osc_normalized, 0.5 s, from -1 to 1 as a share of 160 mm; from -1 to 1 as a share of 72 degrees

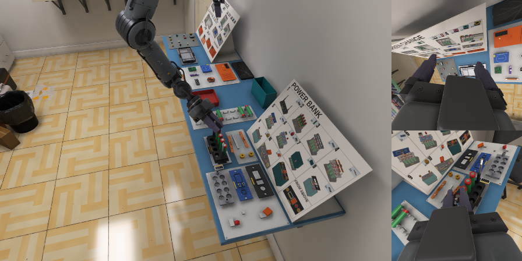R 139 -355 913, 55 -69 -47, -78 -63 0, 17. L 325 329 1114, 20 30 -93, -41 -84 -35, 94. Base. Camera -84 -1002 1622, 14 67 -73, 98 -20 0

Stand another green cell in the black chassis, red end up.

[0.000, 0.000, 0.000, 0.000, 0.000, 0.000, 0.33, 0.000, 0.000, 0.000, 0.000, 0.000, 0.000, -1.00, 0.000, 0.000, 0.000]
